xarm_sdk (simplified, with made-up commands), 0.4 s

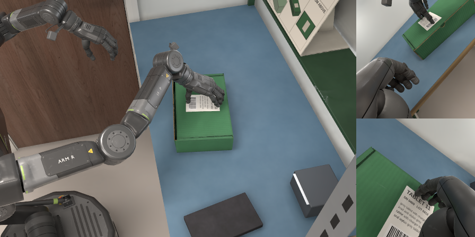R 700 -37 83, 2 0 -100, 93 -38 1, 87, tips 15 -3 124, 21 99 125, 4 101 124, -13 96 122, -27 94 107. L 444 248 153, 12 -8 -99, -84 53 -14, 60, tips 15 -9 125, 21 -84 126, 4 -84 125, -13 -85 122, -27 -87 109. Base. Camera 313 -782 1036, 23 58 -78, 91 -41 -4
right.set_servo_cartesian([699.8, -37.0, 83.4, 179.2, -0.4, 67.7])
right.set_gripper_position(772)
right.move_thumb(14.8, -2.5, 124.4)
right.move_index(21.1, 98.7, 124.8)
right.move_middle(4.4, 100.6, 124.3)
right.move_ring(-12.7, 96.5, 121.5)
right.move_little(-26.8, 93.9, 107.4)
left.set_servo_cartesian([444.0, 247.6, 153.0, -171.8, 0.0, -122.2])
left.set_gripper_position(533)
left.move_thumb(14.7, -8.7, 124.7)
left.move_index(21.1, -84.0, 125.6)
left.move_middle(3.7, -83.8, 125.5)
left.move_ring(-12.8, -85.0, 121.9)
left.move_little(-27.4, -86.7, 109.2)
base.move(0.0, 0.0, 0.0)

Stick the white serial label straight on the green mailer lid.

right.set_servo_cartesian([699.8, -38.1, 82.8, 180.1, -0.3, 67.7])
right.set_gripper_position(774)
right.move_thumb(14.9, -2.5, 124.4)
right.move_index(21.1, 96.0, 125.2)
right.move_middle(4.4, 103.3, 125.4)
right.move_ring(-12.6, 96.8, 121.5)
right.move_little(-27.4, 96.8, 106.5)
left.set_servo_cartesian([444.3, 247.5, 152.9, -171.9, 0.1, -122.2])
left.set_gripper_position(537)
left.move_thumb(14.8, -8.9, 124.6)
left.move_index(21.1, -84.1, 125.6)
left.move_middle(3.7, -84.0, 125.5)
left.move_ring(-12.8, -85.2, 121.9)
base.move(-0.1, 0.0, 0.0)
